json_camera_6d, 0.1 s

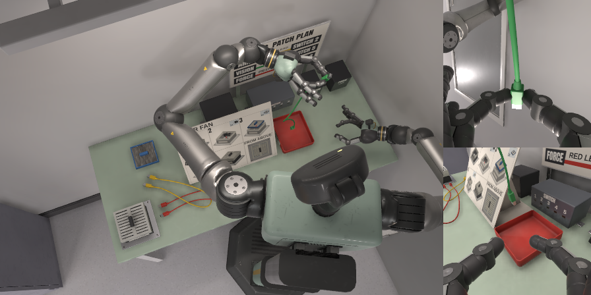R 484 -69 1520, -90 -9 42, 24 -92 31, 28, tips 0 -24 145, 23 98 133, 0 22 147, -23 98 133. L 301 -210 1109, 93 36 -4, 36 -89 28, 9, tips 0 14 145, 23 -78 146, 0 -13 146, -23 -77 146. Base. Camera 1620, -3 -33 -94
{"right": {"position": [0.484, -0.069, 1.520], "rotation": [-0.357, -0.385, -0.851, 0.240, -0.918, 0.314], "gripper": 0.028, "thumb": [0.000, -0.024, 0.145], "index": [0.023, 0.098, 0.133], "middle": [0.000, 0.022, 0.147], "ring": [-0.023, 0.098, 0.133]}, "left": {"position": [0.301, -0.210, 1.109], "rotation": [-0.071, 0.277, 0.958, 0.355, -0.891, 0.284], "gripper": 0.009, "thumb": [0.000, 0.014, 0.145], "index": [0.023, -0.078, 0.146], "middle": [0.000, -0.013, 0.146], "ring": [-0.023, -0.077, 0.146]}, "base": [0.000, 0.000, 0.000]}

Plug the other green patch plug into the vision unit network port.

{"right": {"position": [0.484, -0.069, 1.520], "rotation": [-0.357, -0.385, -0.851, 0.240, -0.918, 0.315], "gripper": 0.028, "thumb": [0.000, -0.025, 0.145], "index": [0.023, 0.103, 0.128], "middle": [0.000, 0.022, 0.147], "ring": [-0.023, 0.103, 0.128]}, "left": {"position": [0.296, -0.219, 1.103], "rotation": [-0.063, 0.285, 0.957, 0.345, -0.893, 0.288], "gripper": 0.000, "thumb": [0.000, 0.006, 0.141], "index": [0.023, -0.078, 0.146], "middle": [0.000, 0.001, 0.141], "ring": [-0.023, -0.077, 0.146]}, "base": [0.000, 0.000, 0.000]}
